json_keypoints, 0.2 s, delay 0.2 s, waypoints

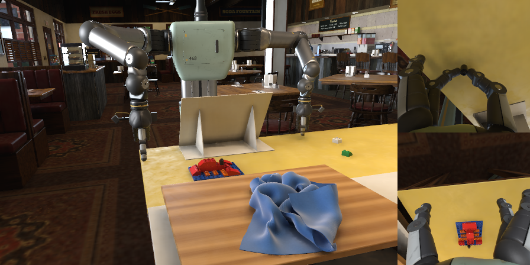R 549 -288 123, 0 0 -100, -100 -8 0, 126, tips 0 -76 145, 23 102 129, 0 73 147, -23 102 129. L 173 495 40, 0 0 -100, 90 -43 0, 10, tips 0 15 145, 23 -79 145, 0 -13 147, -23 -84 143. Base. Camera 1564 -204 450, -96 11 -26, 12 99 -3
{"right": {"points": [548.9, -287.8, 243.0, 621.7, -281.8, 122.9, 476.1, -294.0, 123.0], "thumb": [0.0, -75.6, 144.6], "index": [23.0, 102.3, 129.1], "middle": [0.0, 73.4, 146.9], "ring": [-23.0, 102.3, 128.8]}, "left": {"points": [173.1, 496.0, 160.4, 186.5, 488.9, 40.4, 159.0, 501.9, 40.4], "thumb": [0.0, 15.4, 144.9], "index": [23.0, -78.8, 145.1], "middle": [0.0, -12.7, 146.5], "ring": [-23.0, -83.7, 143.1]}, "base": [0.0, 0.0, 0.000]}

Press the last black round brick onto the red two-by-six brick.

{"right": {"points": [549.0, -287.7, 242.9, 621.8, -281.7, 122.9, 476.2, -294.0, 123.0], "thumb": [0.0, -75.0, 144.9], "index": [23.0, 102.4, 129.0], "middle": [0.0, 73.5, 146.8], "ring": [-23.0, 102.4, 128.7]}, "left": {"points": [173.2, 495.7, 162.6, 181.8, 490.7, 42.6, 163.7, 499.2, 42.6], "thumb": [0.0, 8.0, 141.9], "index": [23.0, -78.6, 145.2], "middle": [0.0, -1.3, 142.2], "ring": [-23.0, -78.0, 145.1]}, "base": [-0.2, -0.1, 0.000]}
